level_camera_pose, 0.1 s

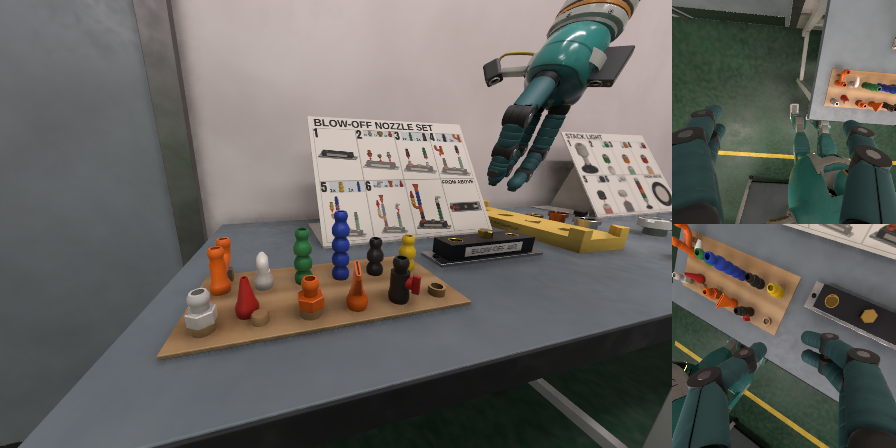R 205 8 281, -36 93 0, 70 27 66, 37, tips 0 -28 145, 12 27 146, -12 27 146. L -335 -178 193, 0 100 0, 96 0 27, 126, tips 0 75 145, 12 -74 147, -12 -74 147. Base. Head -16 15. Camera 160, 0 26 97, 100 0 0
R551502320464593500570527566037t500500500i500500500m500500500 L416455298500600500596500527126t500500500i500500500m500500500 B500500500 E500500

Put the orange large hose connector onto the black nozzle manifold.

R543503320460591496566532568038t500499500
